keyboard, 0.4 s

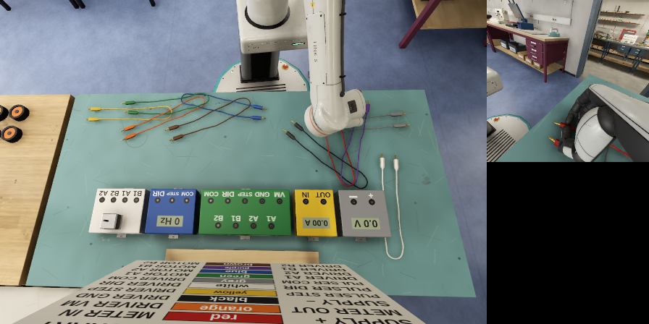R 266 772 458, -13 90 41, 96 0 29, 0, tips 26 51 155, 26 77 157, 9 62 97, -14 57 87, -30 57 78. Base. Camera 774, -4 95 32, 100 5 0

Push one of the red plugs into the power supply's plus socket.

> d1 r4 middle 0 1 -4 ring 0 1 -4 little -1 1 -4
